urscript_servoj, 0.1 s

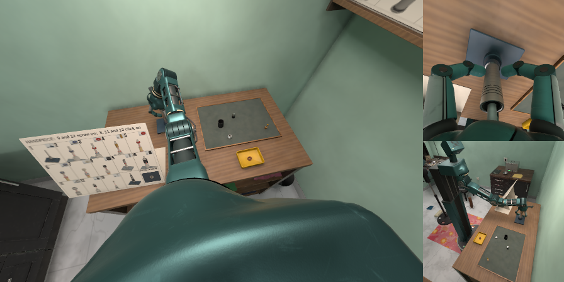R joints 4 57 49 39 -94 110, 670 23 899, 0 -1 -100, -29 -96 0, 32, tips 0 -24 136, 21 12 136, -21 12 136. Torso joints 614. Base. Camera 98 -25 1493, 48 -19 -86, -36 -93 0
servoj([0.0752, 0.9959, 0.8579, 0.6747, -1.6452, 1.9129])
rq_move(200)
set_thumb([0.000, -0.024, 0.136])
set_index([0.021, 0.012, 0.136])
set_middle([-0.021, 0.012, 0.136])
set_torso([0.614])
set_base([0.000, 0.000, 0.0000])

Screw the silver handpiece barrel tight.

servoj([0.0813, 1.0802, 0.6736, 0.7049, -1.7004, 1.6917])
rq_move(215)
set_thumb([0.000, -0.019, 0.137])
set_index([0.016, 0.010, 0.137])
set_middle([-0.018, 0.010, 0.136])
set_base([0.000, 0.000, -0.0001])
